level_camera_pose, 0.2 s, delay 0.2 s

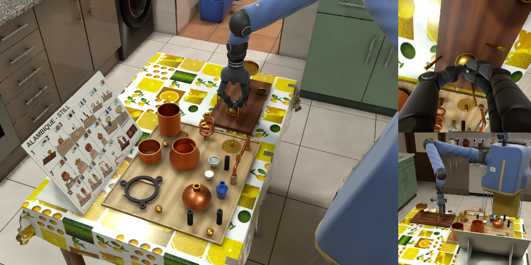R 142 975 1256, 0 100 0, 99 0 -17, 1, tips 0 -12 175, 15 13 178, -15 11 177. Base. Camera 1046, 0 67 74, 100 0 0
R535744564500600500599500483001t500500500i500500500m500500500 B500500500

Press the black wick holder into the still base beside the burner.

R535743564500600500599500483000t500514494i500487495m500490496
